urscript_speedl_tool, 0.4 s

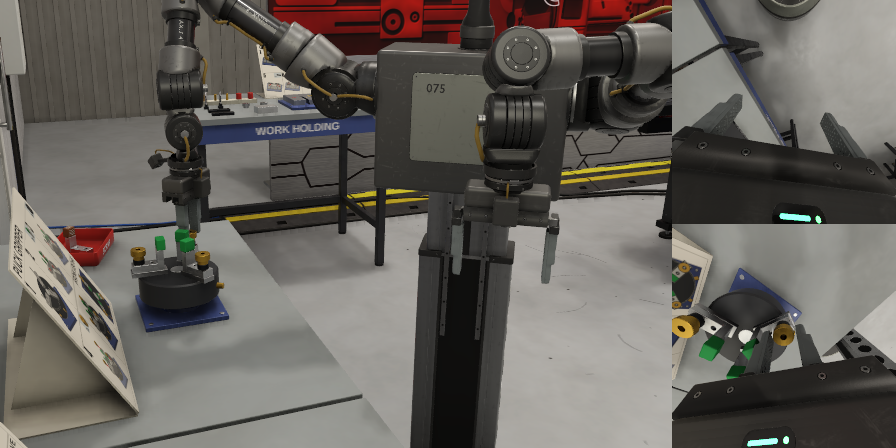R -295 508 1419, 0 100 0, 35 0 94, 33. L 233 394 952, 0 100 0, 97 0 -25, 110. Base. Camera 651, 0 33 94, 100 -1 0

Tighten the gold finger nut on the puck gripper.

speedl(in_tool([0.001, -0.001, -0.001, 0.00, 0.00, -2.22]), a=5) # right
rq_move(179) # right
speedl(in_tool([0.000, 0.000, 0.000, 0.00, 0.00, 0.00]), a=5) # left
rq_move(0) # left
set_base([0.000, 0.000, 0.000])
